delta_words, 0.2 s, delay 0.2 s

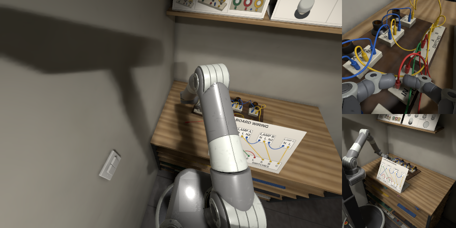R 325 793 602, 81 58 11, 13 0 -99, 11, tips 0 -18 158, 30 123 159, 0 16 160, -30 125 157. Base. Head 16 55. Camera 876, 0 82 57, 100 0 0

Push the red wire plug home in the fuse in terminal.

R right 0 tipaway 0 close 9t500504500i500502498m500495500r500500500 B500500500 E499500
